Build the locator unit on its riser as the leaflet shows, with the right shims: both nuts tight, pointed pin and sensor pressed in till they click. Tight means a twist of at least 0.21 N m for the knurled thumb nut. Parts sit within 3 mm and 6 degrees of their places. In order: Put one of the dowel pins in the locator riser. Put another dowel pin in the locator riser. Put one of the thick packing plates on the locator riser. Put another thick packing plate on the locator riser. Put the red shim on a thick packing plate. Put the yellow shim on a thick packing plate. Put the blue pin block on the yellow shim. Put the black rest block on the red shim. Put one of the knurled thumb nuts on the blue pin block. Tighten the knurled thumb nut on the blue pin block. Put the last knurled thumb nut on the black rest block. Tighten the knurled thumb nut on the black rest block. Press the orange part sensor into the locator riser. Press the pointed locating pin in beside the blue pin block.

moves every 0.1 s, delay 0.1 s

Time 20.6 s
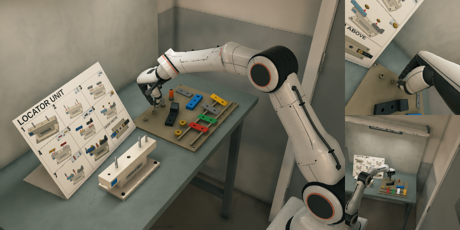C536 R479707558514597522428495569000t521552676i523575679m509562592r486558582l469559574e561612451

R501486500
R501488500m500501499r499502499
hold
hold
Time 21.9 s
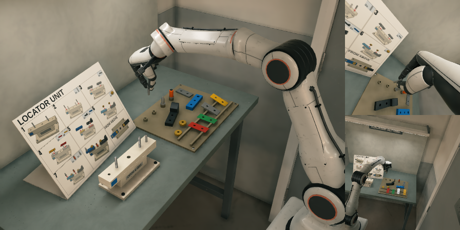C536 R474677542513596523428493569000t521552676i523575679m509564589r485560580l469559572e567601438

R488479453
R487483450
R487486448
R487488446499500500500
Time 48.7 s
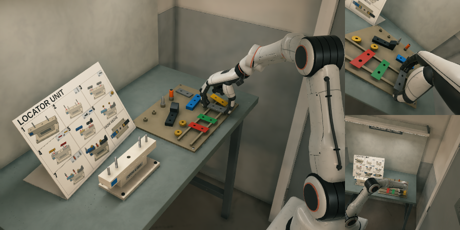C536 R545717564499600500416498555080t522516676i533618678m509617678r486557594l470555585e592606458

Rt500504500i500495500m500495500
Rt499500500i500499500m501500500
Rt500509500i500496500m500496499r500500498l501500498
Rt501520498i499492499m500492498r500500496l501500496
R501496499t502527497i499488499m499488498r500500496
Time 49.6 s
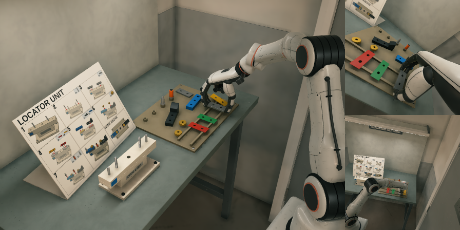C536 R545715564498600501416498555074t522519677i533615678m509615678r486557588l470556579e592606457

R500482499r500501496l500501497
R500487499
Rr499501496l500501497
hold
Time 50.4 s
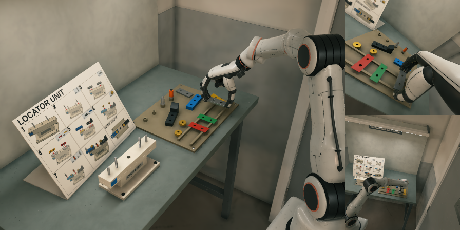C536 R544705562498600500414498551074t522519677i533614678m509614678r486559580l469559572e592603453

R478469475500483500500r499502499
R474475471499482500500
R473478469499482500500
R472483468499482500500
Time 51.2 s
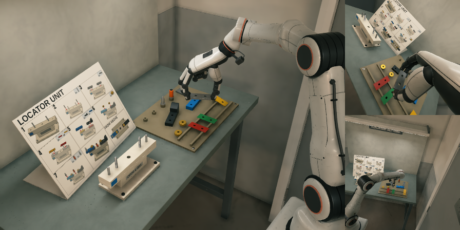C536 R522687538498600500400498502074t522519677i533614678m509614678r485561579l469559572e587599446

R469492469499482501500
R470493469498482501500
R469494468499482500500
R469495468499482500500
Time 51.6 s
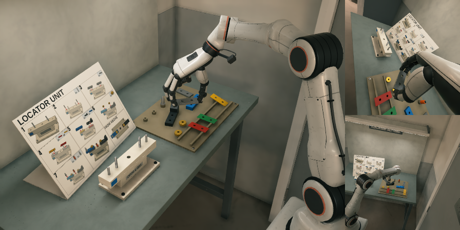C536 R508685525499600500403498475074t522519677i533614678m509614678r485561579l469559572e582600446

R470496467499482500500
R470497467499482500500
R470498467499482500500
R470499467498482501500
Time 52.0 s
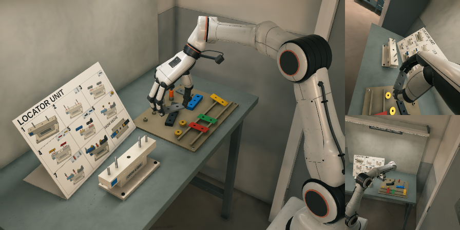C536 R496684513499600500412499453074t522519677i533614678m509614678r485561579l469559572e577602446

R470499467498482501500
R470500468499482500500
R470501468499483500500
R473504470499484500500
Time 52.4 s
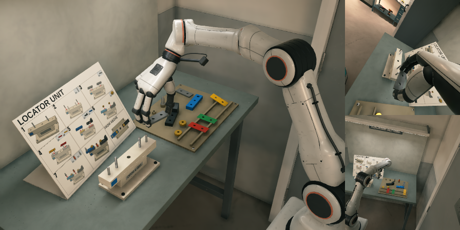C536 R483684499500600499428499431074t522519677i533614678m509614678r485561579l469559572e568605446

R478506475499487500500
R486509483499491501500
R493511491500495501500
R498507497
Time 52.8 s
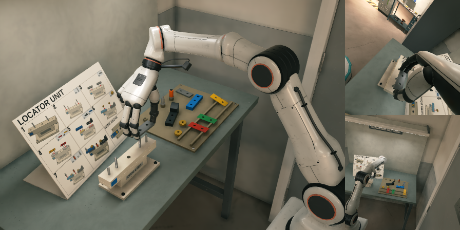C536 R473687488500600498443499418074t522519677i533614678m509614678r485561579l469559572e560610447

hold
R502498500
hold
hold
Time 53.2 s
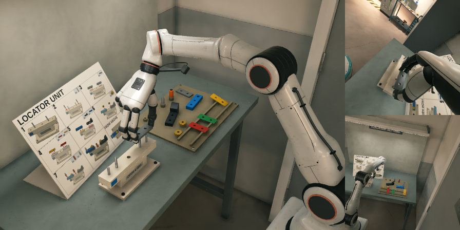C536 R472689487500600498445498417074t522519677i533614678m509614678r485561579l469559572e559610447

R501498498
R502498497
hold
hold
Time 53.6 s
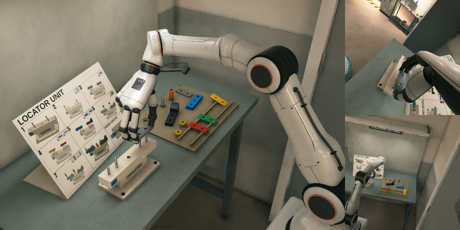C536 R472689487500600498445498417074t522519677i533614678m509614678r485561579l469559572e560610446

hold
hold
hold
R502499500
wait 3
R500500500500498500500
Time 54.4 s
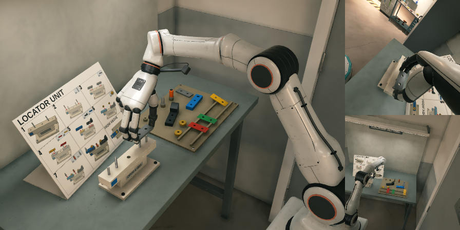C536 R473689487500600498445498417074t522519677i533614678m509614678r485561579l469559572e560609446

R500501500500496500500
R500502500
R501501500500499500500
R501501499
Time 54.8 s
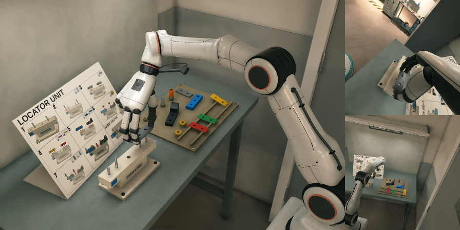C536 R472690487500600498448498415074t522519677i533614678m509614678r485561579l469559572e559611447

R501501499
hold
hold
hold
R501501500
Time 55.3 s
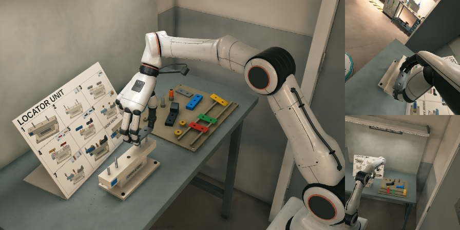C536 R472691487500600498448498415074t522519677i533614678m509614678r485561579l469559572e559611447

R500503500
R500504500
R501503499
R502503499
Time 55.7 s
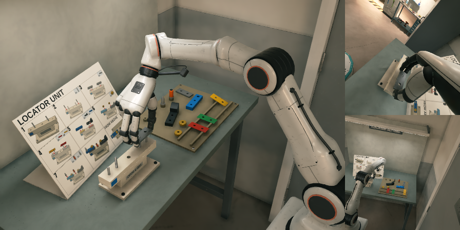C536 R472692487500600498448498415074t522519677i533614678m509614678r485561579l469559572e558611448

R502502499
R502502500
R501502500
R501501500
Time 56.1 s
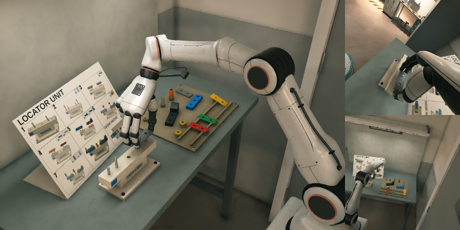C536 R472694487500600498448498415074t522519677i533614678m509614678r485561579l469559572e558611448

hold
hold
R501503500
R501507500
R501509500
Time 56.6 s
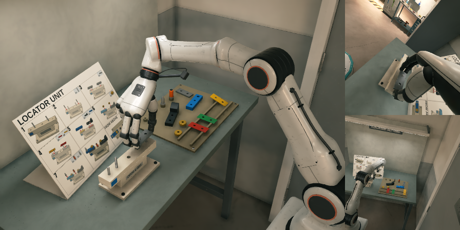C536 R472696487500600498448498415074t522519677i533614678m509614678r485561579l469559572e558612448

R501507500
R501506500
R501503500
R501501499
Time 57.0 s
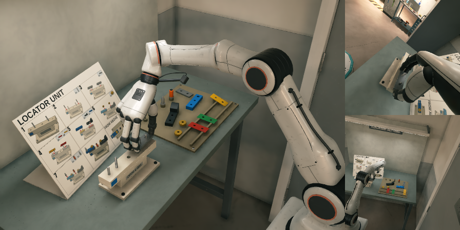C536 R472699487500600498448498415074t522519677i533614678m509614678r485561579l469559572e558612448

hold
hold
Rt501520498i500491499m499490498
Rt500507500i500497500m500497500
Rt500499500i500501500m500501500
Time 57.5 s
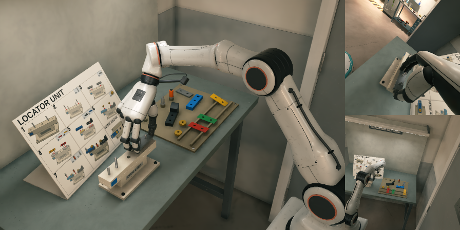C536 R472699487500600498448498415075t522518677i534614678m509614678r485561579l469559572e558612448

Rt500499500i500502500
Rt500499500i500502500m500502500
Rt500499500i500502500m500503500
Rt500495500i500505500m500507500r500499502l500499502
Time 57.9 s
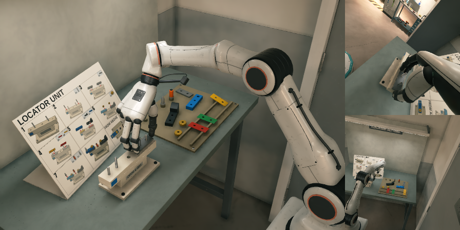C536 R472699487500600498448498415079t522516677i534616678m509615678r485561579l469559572e558612448

Rt500494500i500507500m500510500l501496504
Ri500505500m500510500r500497509l500499506
Rt499498500r500498506l502497506
Rr501496506l501499507
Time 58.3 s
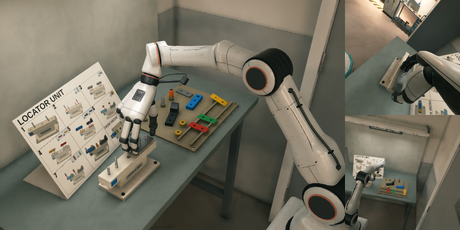C536 R472700487500600498448498415093t522510677i534623678m509626677r486558587l469557578e558612448

Rr501498505l501499506
R501498500m500500501
R501493500
R501485500m500497501r499501502l501500501
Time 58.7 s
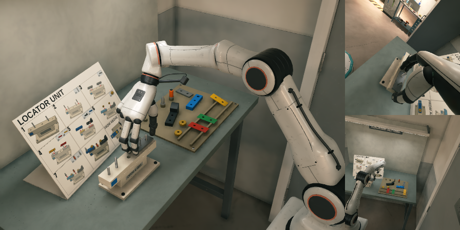C536 R472699487500600498448498415094t521510677i534623678m509627678r487556591l470555584e558612448

R501477500m500497500
R500473500r499501502
R501482500
Rm500499500
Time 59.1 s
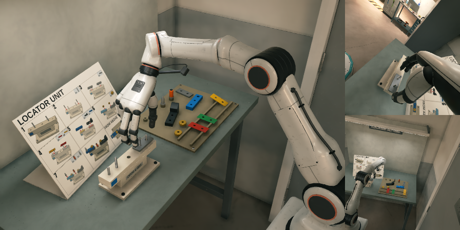C536 R472690487500600498448498415092t521510677i534623678m509624678r486557593l470555584e559611447

R501500500
hold
R501499499
Rt500497500i498504500m499492498
Rt500490501i495513501m498468485
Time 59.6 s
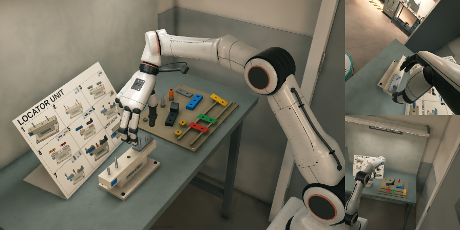C536 R472690487500600498448498415092t521509677i533624678m509621678r486557593l470555585e559611447

Rt500481500i492516501m498449460
Rt500480498i491519497m500452444
Rt500486497i494511497m499474448
Ri494512496
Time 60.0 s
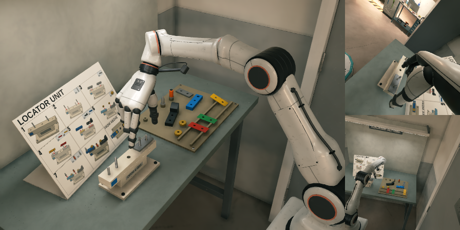C536 R472690487500600498448498415094t521489676i527642678m506567628r486557593l470555585e559611447

Ri497503499m502497490
Ri498501500m501499495
Rm500500497
hold
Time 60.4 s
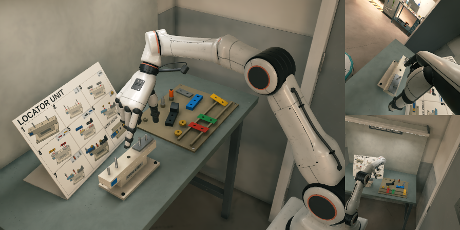C536 R472690487500600498448498415099t521485675i521649676m509561607r486557593l470555585e559611447

hold
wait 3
R505499511500504500500t500509502i500497501
R509499523500509500500t500515502i500491501
R511500527499514500500t500517501i500488501
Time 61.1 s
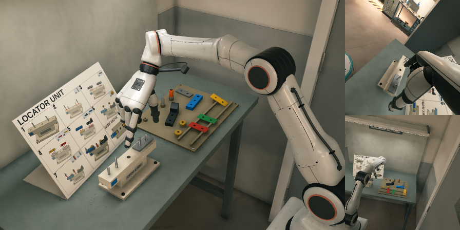C536 R473690489500600498446499416096t521487675i521646677m509562606r486557593l470555585e559611448

R510500524499517500500t500512500i500488500
R509499522500518500500t500511500i500489500
R510498522501519500500t500513500i500488500
R509498523501519500500t500514500i500488500
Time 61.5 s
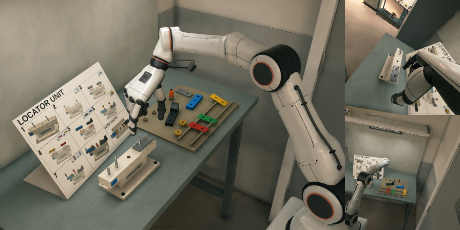C536 R477690501500600496425498434066t521508677i521628678m509562606r486557593l470555585e565609450

R509499524500519500500t501510499i500489500
R509500523500519500500t500508495i500488495
R510500523501518500500t500509488i500488488
R510499523501518500500t501509484i502488480
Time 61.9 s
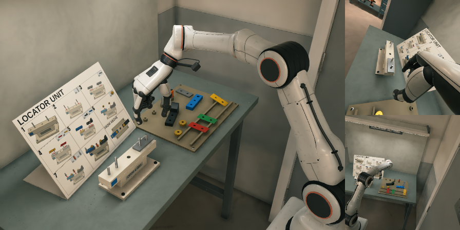C536 R481690511500600495410498457043t522522674i522611675m509562606r486557593l470555585e569607450

R510500524500519500500t500504491i502491484
R509499523500519500500t501504490i501497491
R509499523501519500500t501505493i500498498
R509499523501519500500
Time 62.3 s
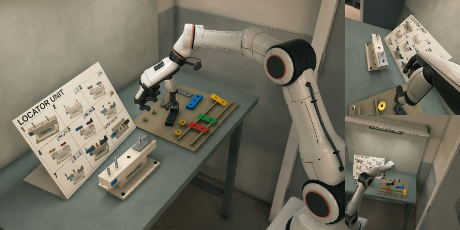C536 R484690520500600494402499481030t522530660i523600657m509562606r486557593l470555585e571606450

R510500523501519500500t502502498i500499500
R510500522501519501500t500501500
R509499521501519501500
R509500522500519500500t499500500
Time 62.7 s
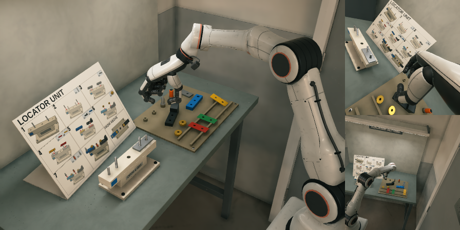C536 R488691530498600493400499509025t524534654i523599656m509562606r486557593l470555585e574605450

R509500523500519500500
R509501523501518500500
R509501522501518500500
R509501522501519500500
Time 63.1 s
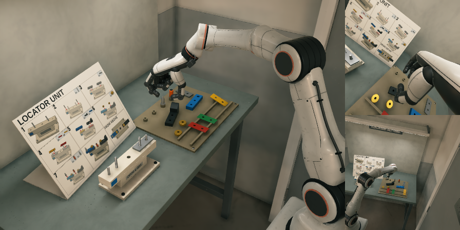C536 R491691540496600493407499537025t523534654i523599656m509562606r486557593l470555585e576604449

R509501522501519500500
R509501522501519500500
R508502523501519500500
R509502523501519500500
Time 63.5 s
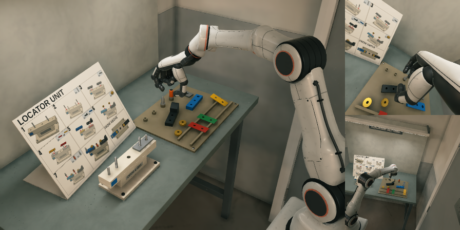C536 R495692550494600493421499561025t523534654i523599656m509562606r486557593l470555585e576604450

R510502522501518500500
R510502522501519500500
R509502522501519500500
R509502521501519500500
